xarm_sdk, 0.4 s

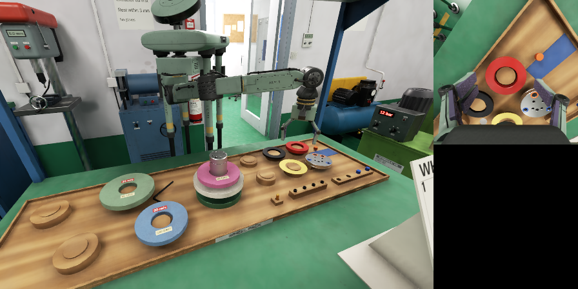R 397 624 65, 0 0 -100, 17 99 0, 106. Base. Camera 1187 513 418, -85 -26 -45, -28 96 -1
arm.set_servo_cartesian([396.6, 624.3, 65.3, 179.8, -0.1, 170.1])
arm.set_gripper_position(749)
base.move(0.0, 0.0, 0.0)

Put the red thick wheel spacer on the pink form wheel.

arm.set_servo_cartesian([397.4, 624.7, 37.5, 179.9, 0.3, 169.7])
